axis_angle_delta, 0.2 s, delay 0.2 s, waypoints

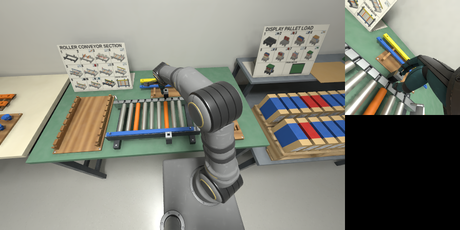R 538 172 956, -4 0 -100, 100 -2 -4, 32, tips 13 18 104, 20 62 105, 6 62 105. Base. Camera 11 154 1466, 57 -4 -82, -7 -100 0

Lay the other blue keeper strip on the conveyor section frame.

position: 11.7 -3.9 -3.0; rotation: 0.02 0.70 -0.72 2.5; gripper: 3.1; thumb: 0.0 0.0 0.0; index: 0.0 -0.2 0.0; middle: 0.0 -0.1 0.0
base: 0.0 -0.1 0.0
